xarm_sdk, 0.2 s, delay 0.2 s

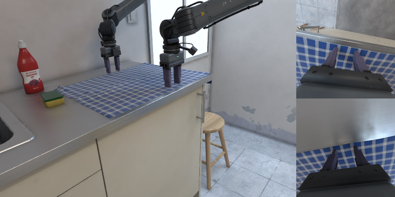R 503 -192 934, 0 -1 -100, -83 -56 1, 50. L 269 140 935, 0 0 -100, 82 57 0, 50. Base. Camera 494 926 1203, -14 -91 -38, -98 18 -7
right.set_servo_cartesian([503.4, -192.5, 934.2, 179.6, -0.1, -55.6])
right.set_gripper_position(450)
left.set_servo_cartesian([268.9, 140.5, 934.7, -179.9, -0.3, 125.0])
left.set_gripper_position(448)
base.move(0.0, 0.0, 0.0)

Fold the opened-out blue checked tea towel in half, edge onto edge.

right.set_servo_cartesian([504.4, -192.4, 927.9, 179.7, -0.2, -55.6])
left.set_servo_cartesian([269.1, 140.7, 928.5, -179.9, 0.2, 125.1])
base.move(0.3, 0.1, 0.0)
